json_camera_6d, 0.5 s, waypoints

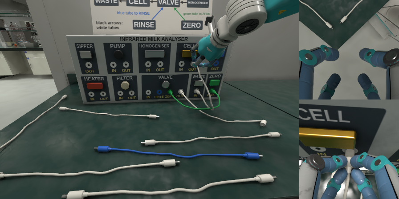R 187 -149 486, -13 21 97, 77 64 -4, 12, tips 0 -13 122, 11 0 122, 0 13 122, -13 0 122. L -318 -124 92, 0 90 44, 100 -3 7, 40, tips 0 27 123, 27 0 123, 0 -27 123, -27 0 123. Base. Head -5 26. Camera 266, 0 -90 -44
{"right": {"position": [0.187, -0.149, 0.486], "rotation": [0.626, -0.742, 0.242, 0.770, 0.637, -0.038], "gripper": 0.012, "thumb": [0.000, -0.013, 0.122], "index": [0.011, 0.000, 0.122], "middle": [0.000, 0.013, 0.122], "ring": [-0.013, 0.000, 0.122]}, "left": {"position": [-0.318, -0.124, 0.092], "rotation": [-0.079, -0.434, 0.897, 0.997, -0.034, 0.071], "gripper": 0.040, "thumb": [0.000, 0.027, 0.123], "index": [0.027, 0.000, 0.123], "middle": [0.000, -0.027, 0.123], "ring": [-0.027, 0.000, 0.123]}, "base": [0.000, 0.000, 0.000], "head": [-0.079, 0.451]}

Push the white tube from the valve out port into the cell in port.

{"right": {"position": [0.187, -0.146, 0.485], "rotation": [0.626, -0.742, 0.243, 0.770, 0.637, -0.039], "gripper": 0.022, "thumb": [0.000, -0.016, 0.123], "index": [0.017, 0.000, 0.123], "middle": [0.000, 0.018, 0.124], "ring": [-0.018, 0.000, 0.123]}, "left": {"position": [-0.318, -0.124, 0.092], "rotation": [-0.079, -0.435, 0.897, 0.997, -0.034, 0.071], "gripper": 0.041, "thumb": [0.000, 0.027, 0.123], "index": [0.027, 0.000, 0.123], "middle": [0.000, -0.027, 0.123], "ring": [-0.027, 0.000, 0.123]}, "base": [0.000, 0.000, 0.000], "head": [-0.081, 0.450]}
